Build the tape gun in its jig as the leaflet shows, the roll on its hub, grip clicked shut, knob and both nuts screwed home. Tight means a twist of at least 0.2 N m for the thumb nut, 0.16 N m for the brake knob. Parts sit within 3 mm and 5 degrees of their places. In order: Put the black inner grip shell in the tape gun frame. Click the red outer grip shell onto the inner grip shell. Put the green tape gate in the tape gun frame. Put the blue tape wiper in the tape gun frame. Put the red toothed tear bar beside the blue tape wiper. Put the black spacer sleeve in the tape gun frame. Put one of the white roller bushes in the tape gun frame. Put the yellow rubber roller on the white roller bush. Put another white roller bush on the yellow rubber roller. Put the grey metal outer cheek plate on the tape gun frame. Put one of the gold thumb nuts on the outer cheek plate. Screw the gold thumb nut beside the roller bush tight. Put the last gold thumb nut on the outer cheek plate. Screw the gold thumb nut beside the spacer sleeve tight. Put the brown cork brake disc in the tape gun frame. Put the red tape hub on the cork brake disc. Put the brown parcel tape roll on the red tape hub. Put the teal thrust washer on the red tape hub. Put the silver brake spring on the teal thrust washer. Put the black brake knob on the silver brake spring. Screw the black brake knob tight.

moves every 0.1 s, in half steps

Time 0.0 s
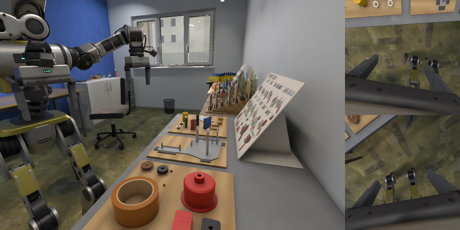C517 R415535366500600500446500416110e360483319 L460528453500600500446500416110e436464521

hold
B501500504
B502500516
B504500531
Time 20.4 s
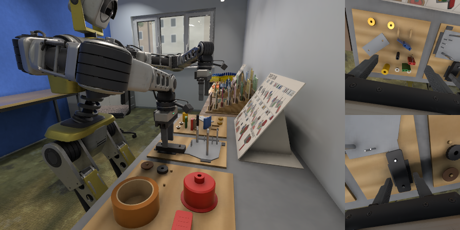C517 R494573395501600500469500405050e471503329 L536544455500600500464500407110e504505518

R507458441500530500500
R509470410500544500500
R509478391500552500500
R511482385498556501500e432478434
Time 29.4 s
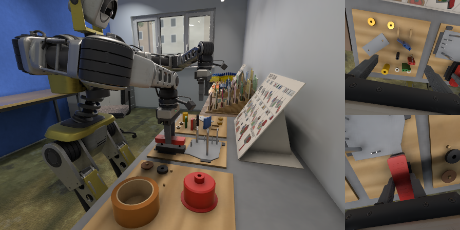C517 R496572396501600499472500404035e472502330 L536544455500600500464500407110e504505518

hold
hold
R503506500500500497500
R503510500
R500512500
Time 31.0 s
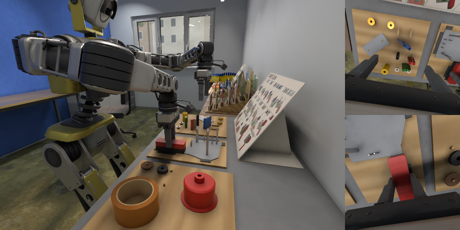C517 R497575396503600499472500404035e472504330 L536544455500600500464500407110e504505518

R498496501
hold
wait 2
R498494501
hold
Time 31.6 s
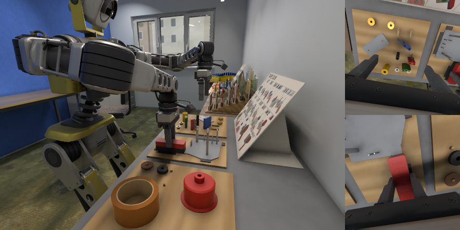C517 R497575396503600498472499404035e472503330 L536544455500600500464500407110e504505518

hold
hold
R498500501
R498504501
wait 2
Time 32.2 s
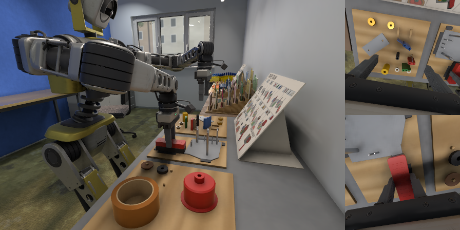C517 R497575396503600499472500404035e472504330 L536544455500600500464500407110e504505518

R500502500500500500515
R500502500500500500509
R500502500
hold
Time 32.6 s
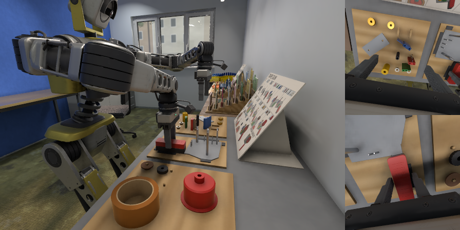C517 R497575396503600499472500404044e472504330 L536544455500600500464500407110e504505518

hold
hold
R500488500 L497502500500482500460
R500472497 L494504500500460500460
R501458486 L490508501500434500460
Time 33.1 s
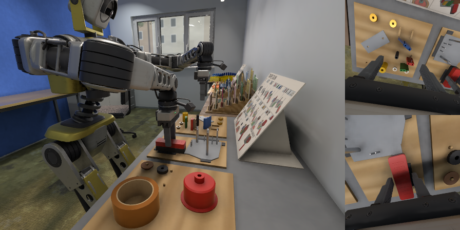C517 R497573396503600499472500404044e472502330 L535545455500600500478500402072e504505518

R501452470 L487512501500412500460
R497458444501500502500 L484514500500402500460
R496468419 L484514500500398500485
R496476400 L484514500500398500500
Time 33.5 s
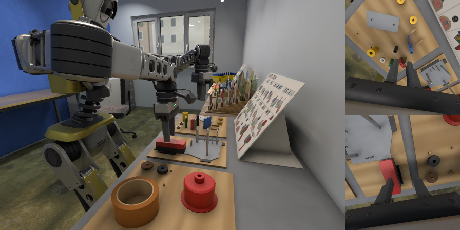C517 R496564384503600499472500404044e464497320 L532547455500600500547500412019e503507519

R493478392500500503500 L484512500500398500500
R493480392e423482439 L484514500500398500500e495506504
R493482395500500503500e421482446 L486514499500398500500
R496480395 L484514500500398500500
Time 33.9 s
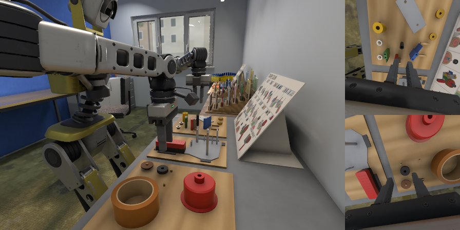C517 R494559360501600500472500404044e447493306 L529550455500600500595500470019e502509521

R499480398 L484512500500396500500
R498480406500500503500 L487512501500396500500
R499482416 L487514501500398500500
R499488438 L486514499500398500500
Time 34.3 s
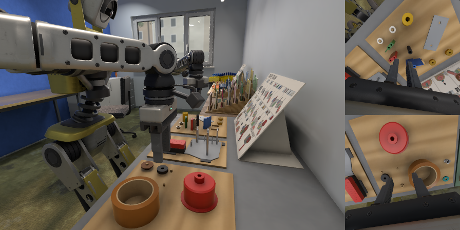C517 R493555342500600500472500404044e433492300 L526553455500600500593500538019e500511522

R498494462 L484514500500398500500
R498498483 L484514500500398500500
L484512500500398500500
R500500500 L484512500500398500500
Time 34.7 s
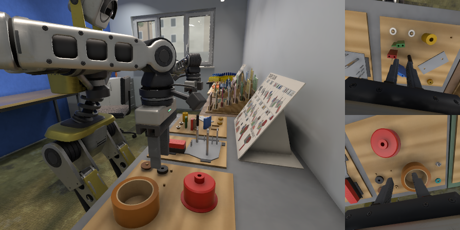C517 R493554334500600500472500404044e430493300 L522556455500600500531500595019e499514522

L484514500500398500500
L486514499500398500500
L486514499500396500500
L484512500500398500500
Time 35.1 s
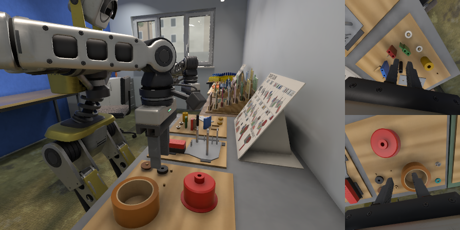C517 R493554334500600500472500404044e430492300 L519559455500600500455500589019e497516523

L484512500500398500500e494504505
L487514501500398500500
L487514501500404500500
L489512499500424500500
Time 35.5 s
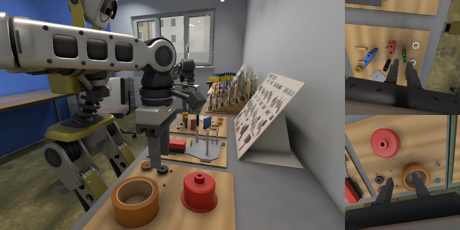C517 R493554334500600500472500404044e430492300 L516562455500600500406500534019e496518524

L493510501500448500500
L496506501500474500500
hold
hold
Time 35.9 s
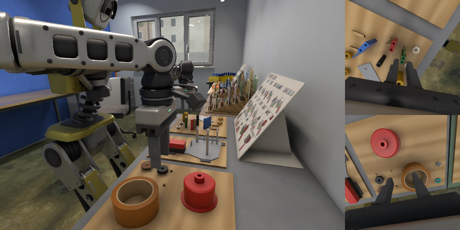C517 R493554335500600500472500404044e430492300 L515564456500600500400500510019e495519524

hold
L499514498
L497530500500502500500
L497540500
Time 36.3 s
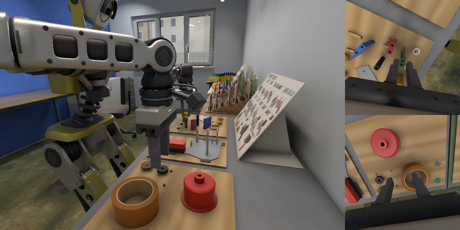C517 R493554335500600500472500404044e430492300 L514568456500600500401500511019e495520524

L500542500
L503532500
L502520499
L500510500
